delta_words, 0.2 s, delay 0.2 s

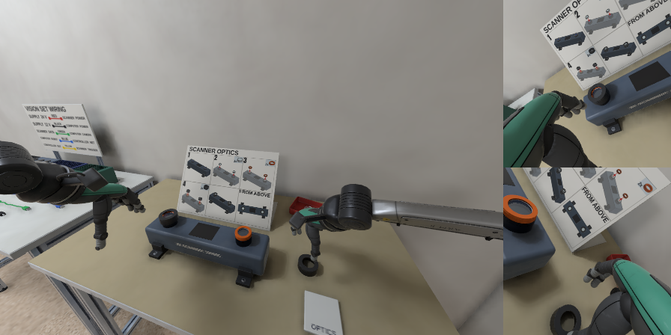R 143 382 345, 0 100 0, -24 0 97, 74, tips 15 2 125, 24 91 125, 7 91 125, -10 40 66, -22 39 59. L -315 283 316, 0 100 0, -10 0 -100, 96, tips 15 12 123, 21 -106 124, 4 -106 125, -13 -107 122, -28 -104 102. Base. Camera 477, -1 40 92, 100 1 0

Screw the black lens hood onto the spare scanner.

R right 22 down 46 near 4 cw 1t500500500i500500500m500500500r500500501l500500499 L right 0 B500500500
